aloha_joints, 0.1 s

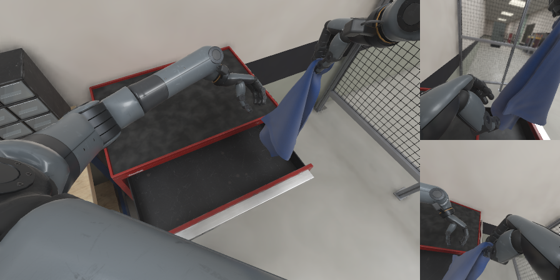R joints 48 45 -23 99 -121 80 -160, 589 -69 1312, 1 14 -99, 92 40 6, 0, tips 16 38 124, 24 50 125, 6 49 125, -13 48 121. L joints 39 34 -36 74 95 -54 0, 624 49 1093, -37 -61 -70, -86 51 0, 37, tips 17 -20 123, 26 -74 125, 6 -74 124, -15 -75 121. Torso joints 903. Camera 116 24 1644, 50 18 -84, 34 -94 0
[0.689, 0.586, -0.636, 1.288, 1.654, -0.950, 0.003, 0.39, 0.017, -0.020, 0.123, 0.026, -0.074, 0.125, 0.006, -0.074, 0.124, -0.015, -0.075, 0.121, 0.839, 0.781, -0.397, 1.732, -2.115, 1.388, -2.786, 0.00, 0.016, 0.038, 0.124, 0.024, 0.050, 0.125, 0.006, 0.049, 0.125, -0.013, 0.048, 0.121, 0.903]

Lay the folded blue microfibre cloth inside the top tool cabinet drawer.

[0.687, 0.584, -0.638, 1.293, 1.652, -0.950, 0.004, 0.39, 0.017, -0.020, 0.123, 0.026, -0.074, 0.125, 0.006, -0.073, 0.124, -0.015, -0.073, 0.121, 0.839, 0.781, -0.397, 1.732, -2.114, 1.388, -2.787, 0.00, 0.022, 0.076, 0.104, 0.022, 0.027, 0.113, 0.006, 0.037, 0.118, -0.012, 0.048, 0.121, 0.903]
